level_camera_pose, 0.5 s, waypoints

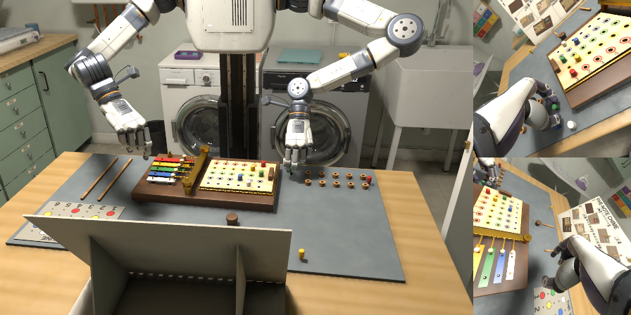R -259 468 895, 1 100 0, 78 0 -63, 30, tips 15 16 124, 15 77 125, 6 44 74, -10 40 66, -22 39 59. L 153 599 1042, 0 100 0, 14 0 99, 25, tips 15 -27 124, 24 -66 125, 7 -67 126, -10 -40 66, -22 -39 60. Base. Camera 1490, -1 48 88, 100 2 0
R435617474501600500578500437030t500500500i500500500m500500500r500500500l500500500 L538650510500600500514500599025t500500500i500500500m500500500r500500500l500500500 B500500500

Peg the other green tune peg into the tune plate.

Rm500500499 L538651510500600500514500599019t500496500i500504500m500506499
